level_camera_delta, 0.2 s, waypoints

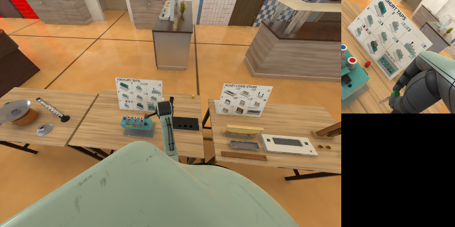R -79 675 459, 0 100 1, -24 -1 97, 3, tips 20 39 148, 22 68 150, 8 53 78, -13 50 70. Base. Head 53 55. Camera 902, 0 82 57, 100 0 0

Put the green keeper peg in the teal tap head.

R456473487499493500497t502514496i502486495m500500498r500501498 B500500500 E499500
